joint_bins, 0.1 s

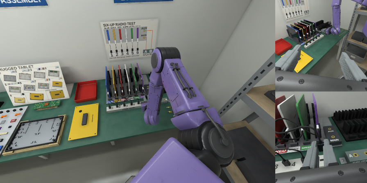R joints 113 28 -5 123 -136 -104 21, 450 -450 912, 75 -58 -30, -57 -81 13, 16. L joints 149 108 41 127 -14 -76 128, 383 217 1187, 13 -95 -29, -98 -8 -18, 94. Torso joints 818. Base. Head -42 47. Camera 109 -54 1534, 50 -46 -73, -67 -74 0

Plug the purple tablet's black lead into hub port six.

121 128 130 122 125 128 132 0 128 128 128 128 128 128 128 255 128 128 128 128 128 128
